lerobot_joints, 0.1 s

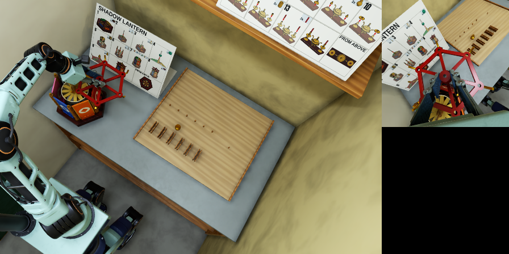R joints -69 23 -35 100 -19 52 81, 504 240 270, 42 -27 -87, -54 -84 1, 28. Torso joints 376. Base. Camera 156 -275 1321, 34 9 -93, 53 -84 12
{"j1.pos": -69.3, "j2.pos": 23.5, "j3.pos": -35.1, "j4.pos": 99.7, "j5.pos": -19.1, "j6.pos": 52.0, "j7.pos": 80.7, "grip.pos": 20, "t1.pos": 376.2, "forward.pos": 0.0, "left.pos": 0.0, "turn_left.pos": 0.0}

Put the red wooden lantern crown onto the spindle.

{"j1.pos": -74.2, "j2.pos": 24.9, "j3.pos": -33.2, "j4.pos": 94.4, "j5.pos": -18.5, "j6.pos": 58.9, "j7.pos": 85.4, "grip.pos": 0, "t1.pos": 376.2, "forward.pos": 0.0, "left.pos": -0.1, "turn_left.pos": 0.0}
